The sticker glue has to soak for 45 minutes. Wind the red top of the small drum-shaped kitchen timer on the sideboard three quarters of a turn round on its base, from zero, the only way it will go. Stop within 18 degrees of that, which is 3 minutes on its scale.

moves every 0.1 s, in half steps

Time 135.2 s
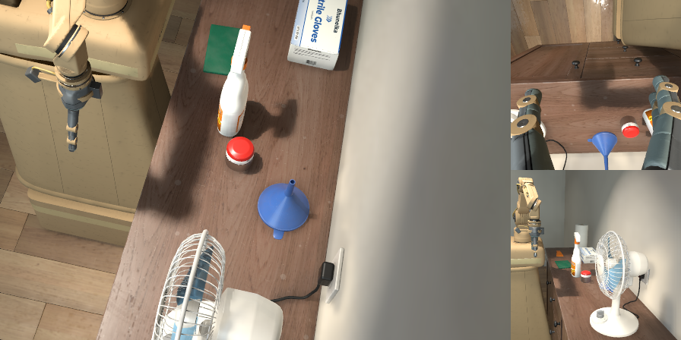C560 R451762425500600500518500598106t500437622i510562623m490562623e451686475

R503500499
R511504501500486500500
R524508502500466500500
R541512504503442499500
R556518506504420497500
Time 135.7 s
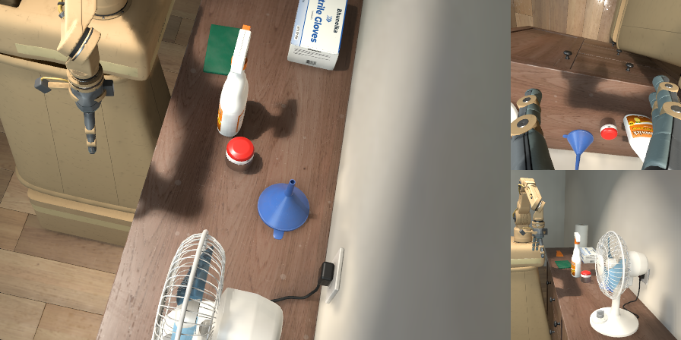C560 R458764426500600501485499599106t500437622i510562623m490562623e453686474

R563520505502410496500
R565518506500408496500
R566518509501408494500
R567518507501406494500
R567518507501406494500t500506500i500494500m500494500
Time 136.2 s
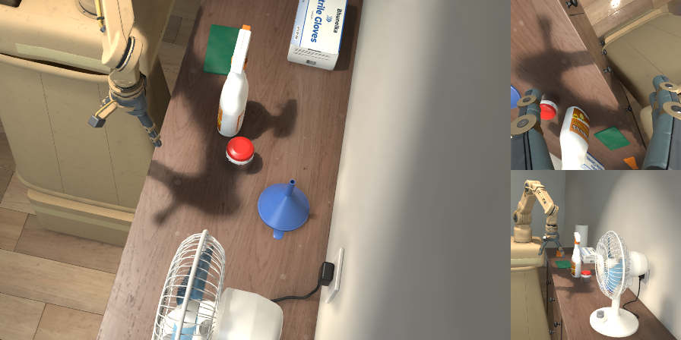C560 R475769428502600504414500551106t500437622i510562623m490562623e460688472

R567518507499408493500t500512500i500489500m500489500
R565518506500408491500i500489500m500489500
R565520506500408491500t500510499i500490499m500490499
R565520506499408490500t500502501i500498500m500499500
R567518507499406490500t500513502i500489502m500489502
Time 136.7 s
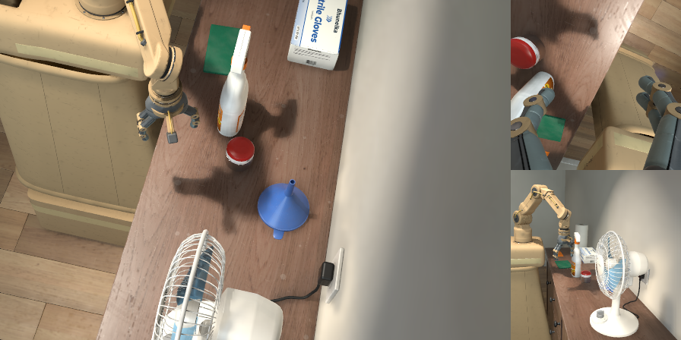C560 R493775431504600506406506467085t500450623i510549623m490549623e469693470

R565518506499406490500t500498500i500498500m500498500
R565520506499408490500t500500499
R562520507497408489500t500498499i500503499m500503499
R562520507497408489500t500513500i500491500m500491500
R561522506498408487500t500501499i500501499m500501499
